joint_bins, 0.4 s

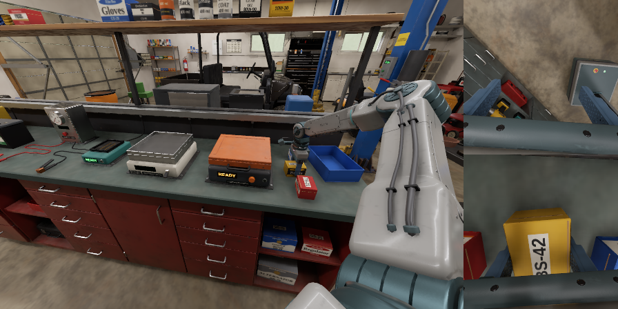R joints -38 117 75 -55 59 -68, 501 -706 27, 0 0 -100, 79 -61 0, 64. L joints 3 118 90 118 -94 0, 439 619 296, 0 0 -100, 0 -100 0, 110. Torso joints 698. Camera 126 -53 513, 70 -50 -51, -58 -81 0

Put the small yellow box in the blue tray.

150 125 128 119 149 131 132 129 127 128 127 127 128 255 128
